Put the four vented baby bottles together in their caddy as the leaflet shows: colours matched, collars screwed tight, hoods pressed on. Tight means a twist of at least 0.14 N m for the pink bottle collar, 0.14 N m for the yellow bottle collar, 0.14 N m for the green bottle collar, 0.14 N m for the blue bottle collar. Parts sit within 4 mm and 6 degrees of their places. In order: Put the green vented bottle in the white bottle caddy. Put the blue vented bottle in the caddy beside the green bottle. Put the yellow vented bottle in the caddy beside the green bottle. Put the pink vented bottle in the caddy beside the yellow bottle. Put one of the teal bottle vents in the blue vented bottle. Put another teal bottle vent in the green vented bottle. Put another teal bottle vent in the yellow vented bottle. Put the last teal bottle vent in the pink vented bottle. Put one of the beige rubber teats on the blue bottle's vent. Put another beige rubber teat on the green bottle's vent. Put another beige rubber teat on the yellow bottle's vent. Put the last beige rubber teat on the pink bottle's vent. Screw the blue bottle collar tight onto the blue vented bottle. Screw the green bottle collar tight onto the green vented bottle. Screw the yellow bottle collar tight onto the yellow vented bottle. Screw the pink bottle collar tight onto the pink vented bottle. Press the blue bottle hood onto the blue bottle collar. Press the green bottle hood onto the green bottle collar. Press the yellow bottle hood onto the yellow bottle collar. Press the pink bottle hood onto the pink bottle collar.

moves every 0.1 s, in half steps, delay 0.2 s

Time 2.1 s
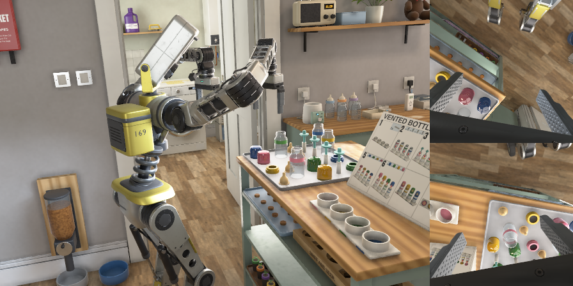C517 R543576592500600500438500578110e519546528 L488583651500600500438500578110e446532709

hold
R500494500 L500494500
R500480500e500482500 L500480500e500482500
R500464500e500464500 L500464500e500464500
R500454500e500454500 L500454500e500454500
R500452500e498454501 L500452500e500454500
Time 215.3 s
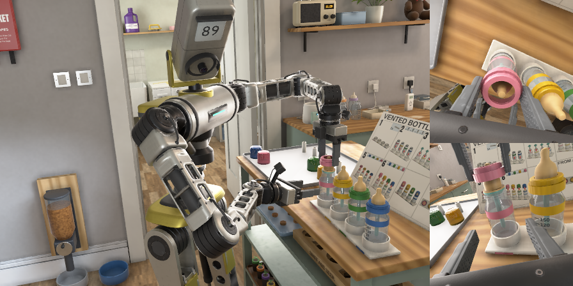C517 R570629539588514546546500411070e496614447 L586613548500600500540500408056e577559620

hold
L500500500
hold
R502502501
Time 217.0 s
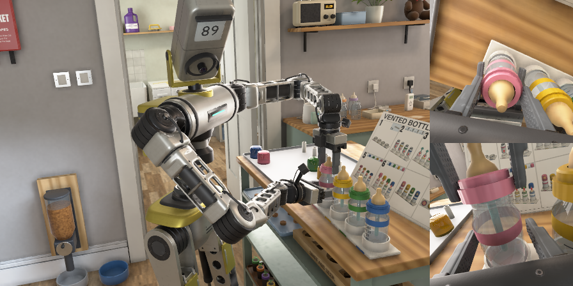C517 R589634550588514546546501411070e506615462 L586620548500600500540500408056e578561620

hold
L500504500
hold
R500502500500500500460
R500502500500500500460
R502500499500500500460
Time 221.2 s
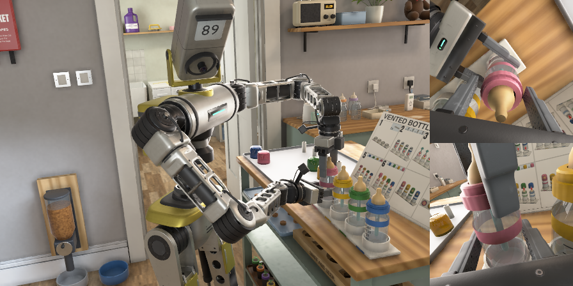C517 R589634550588514546546500411056e506615462 L586621548500600500554500584068e578562620

L502500501500394500500
L502500499500394500500e502498499
L500500500500396500500
L499500498500396500500
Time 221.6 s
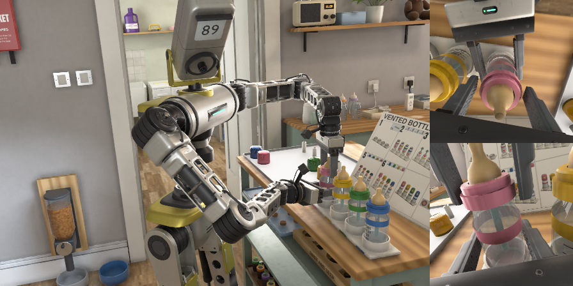C517 R589634550588514546546500411056e506615462 L586621548500600500478500598068e578562620

L498500501500394500500
L499500502499394498500e501498502
L499500502499394498500
L500498500500394500500
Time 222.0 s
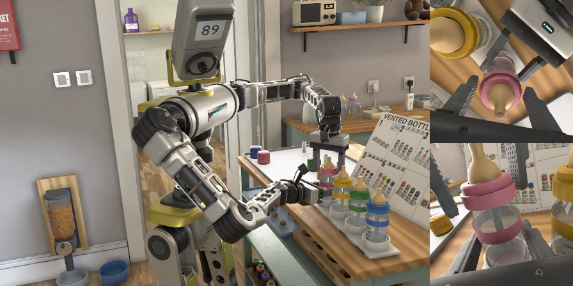C517 R589634550588514546546500411056e506615462 L586621548500600501416500554068e578562619

L500500500500394500500
L500500500500394500500e502498499
L500500500500396500500
L500500500500396500500
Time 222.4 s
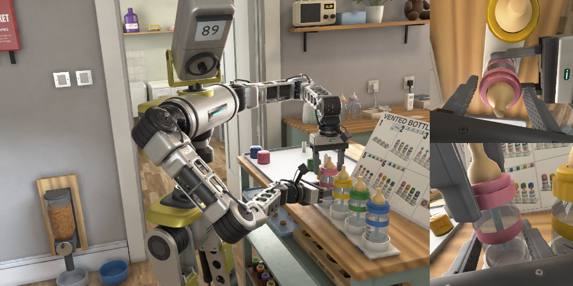C517 R589634550588514546546500411056e506615462 L586621548500600501402500478068e578562620

L498502501500394500500
L500500500500394500500e502496501
L502500499500394500500
L501500498500394500500
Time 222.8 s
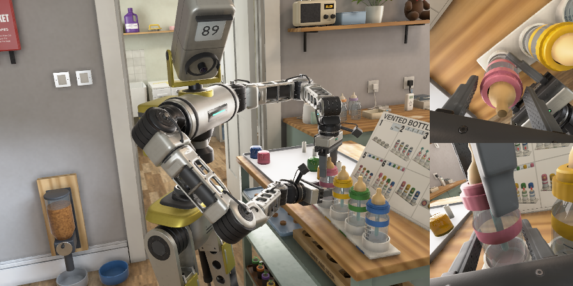C517 R589634550588514546546500411056e506615462 L586621548500600501447500415068e578562620

L500500500500394500500
L500498500500394500500
L500498500500394500500e501496502
L500500500500396500500
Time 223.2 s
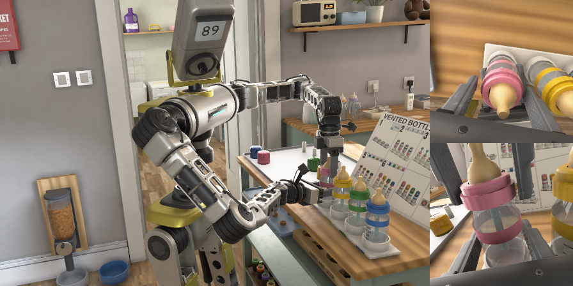C517 R589634550588514546546500411056e506615462 L586621548499600500523500403068e578562620

L500500500500396500500
L498502501500406500500
L499502498500424500500
L499500498500450500500
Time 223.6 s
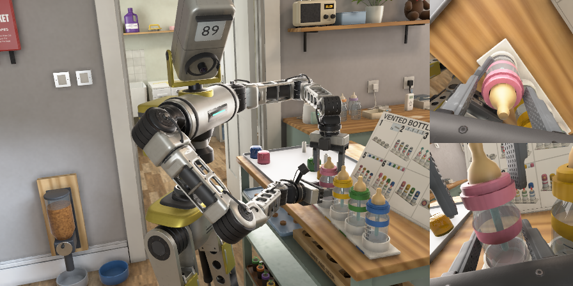C517 R589634550588514546546500411056e506615462 L586621548500600500584500446068e577562620

L500500500
L500500500500496500500
hold
L500500500
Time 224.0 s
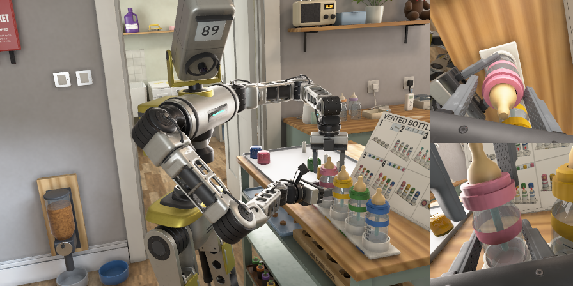C517 R589634550588514546546500411056e506615462 L586621548500600499596500474068e577563620

L500500500500500500460
L500500500500500500460
L498500501501500502460
L498500501501500502490
L498500501500524500490
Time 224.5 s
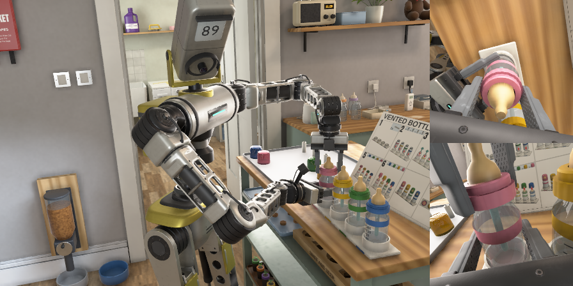C517 R589634550588514546546500411056e506615462 L586621548500600499596500474056e577563620

L500500500500568500490e502492499
L501500502500598500500
L498500501500606500500
L498502501502606499500
